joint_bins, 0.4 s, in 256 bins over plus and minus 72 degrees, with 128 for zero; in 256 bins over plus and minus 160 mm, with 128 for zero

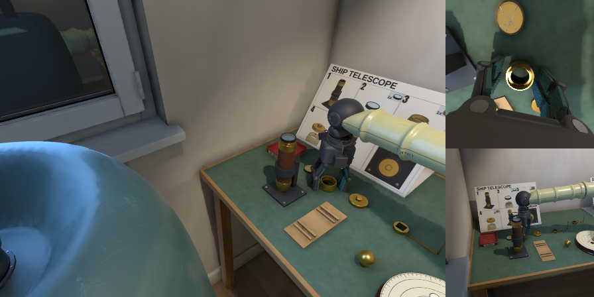R joints 89 31 86 100 89 86 -147, 734 -17 802, -1 0 -100, 59 -81 -1, 67. Torso joints 531. Base. Camera 97 -186 1362, 59 56 -58, 66 -75 -5

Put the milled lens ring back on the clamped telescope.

128 128 128 128 128 128 128 52 128 128 128 128
